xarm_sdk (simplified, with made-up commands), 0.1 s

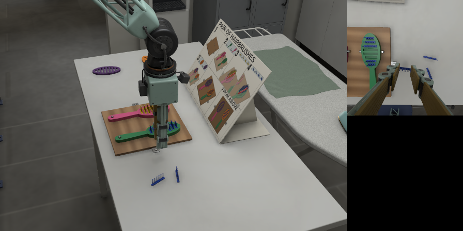R 854 -118 971, -1 -1 -100, -12 -99 1, 33. Base. Camera 577 -1039 1779, 26 76 -60, 95 -32 1
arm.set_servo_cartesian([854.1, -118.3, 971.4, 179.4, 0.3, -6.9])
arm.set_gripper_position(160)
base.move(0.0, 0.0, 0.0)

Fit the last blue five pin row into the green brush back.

arm.set_servo_cartesian([866.8, -67.0, 971.4, 179.8, 0.1, -3.4])
arm.set_gripper_position(0)
base.move(0.0, -0.1, 0.0)
